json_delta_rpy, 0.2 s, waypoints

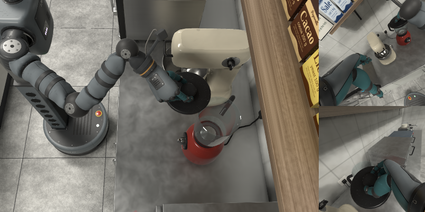R 614 -330 423, 69 19 -70, 29 -96 4, 29, tips 17 17 124, 15 76 125, 6 45 62, -10 43 56, -22 42 51. L 322 -40 519, 0 0 -100, -100 0 0, 96, tips 15 12 123, 21 -106 124, 4 -106 125, -13 -107 122, -28 -104 102. Camera 484 -720 1181, 6 40 -91, 100 -2 5

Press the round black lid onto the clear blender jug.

{"right": {"position": {"x": 4.0, "y": -1.9, "z": -0.7}, "grip": 0.14, "thumb": {"thumb_x": 1.2, "thumb_y": 21.9, "thumb_z": -4.9}, "index": {"index_x": 2.3, "index_y": -22.8, "index_z": -4.9}, "middle": {"middle_x": 0.0, "middle_y": -0.8, "middle_z": 0.7}, "ring": {"ring_x": -0.1, "ring_y": 0.3, "ring_z": -0.2}, "little": {"little_x": 0.6, "little_y": -0.8, "little_z": 0.2}}, "left": {"position": {"x": -0.1, "y": 0.0, "z": 0.0}, "rotation": {"roll": 0.0, "pitch": 0.1, "yaw": 0.0}}}
